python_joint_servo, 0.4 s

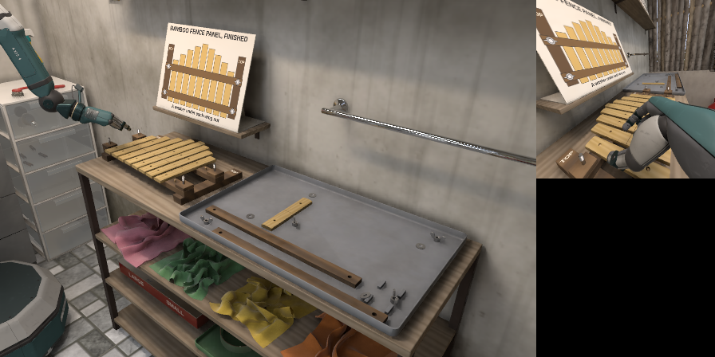R joints 6 35 126 -42 59, 639 -28 120, 61 45 -66, 65 -76 8, 27, tips 15 18 125, 15 75 126, 6 44 71. Torso joints 618. Base. Camera 766 -1541 650, 23 86 -46, 97 -26 0
arm.servo_j([0.112, 0.606, 2.200, -0.735, 1.025])
arm.gripper.move(0.027)
arm.move_thumb(0.015, 0.018, 0.125)
arm.move_index(0.015, 0.075, 0.126)
arm.move_middle(0.006, 0.044, 0.071)
torso.move(0.618)
base.move(0.000, 0.000, 0.000)

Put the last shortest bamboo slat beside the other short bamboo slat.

arm.servo_j([0.113, 0.598, 2.204, -0.730, 1.025])
arm.move_middle(0.006, 0.044, 0.073)
base.move(0.000, 0.000, 0.001)
